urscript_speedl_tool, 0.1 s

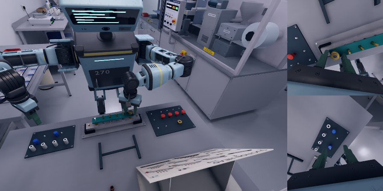R -472 506 413, 0 100 0, -88 0 47, 52. L -43 564 539, 0 100 0, -97 0 25, 42. Base. Camera 657, 4 63 77, 100 -6 0

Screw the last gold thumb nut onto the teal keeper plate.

speedl(in_tool([0.000, 0.000, 0.000, 0.00, 0.00, 0.00]), a=5) # right
rq_move(134) # right
speedl(in_tool([-0.005, -0.009, -0.110, 0.00, 0.00, -0.04]), a=5) # left
rq_move(157) # left
set_base([0.000, 0.000, 0.00])
